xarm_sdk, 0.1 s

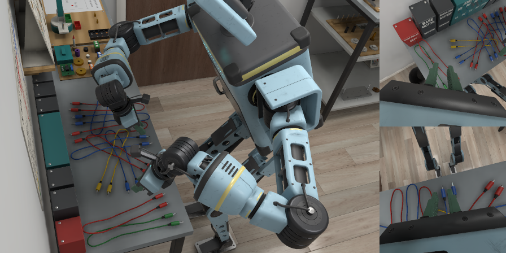R 378 -30 58, -50 1 -87, 2 100 0, 23. L 470 277 181, 36 -33 -87, -68 -74 0, 23. Base. Camera 668 898 1110, -32 -62 -72, -94 33 13
right.set_servo_cartesian([378.4, -29.5, 57.9, 179.9, -29.7, 179.2])
right.set_gripper_position(180)
left.set_servo_cartesian([469.8, 277.4, 181.5, -179.8, -29.4, -42.6])
left.set_gripper_position(176)
base.move(0.0, 0.0, 0.0)

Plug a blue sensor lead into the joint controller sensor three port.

right.set_servo_cartesian([376.9, -29.5, 54.1, 179.8, -27.2, 179.2])
left.set_servo_cartesian([469.9, 277.4, 181.4, -179.8, -29.4, -42.6])
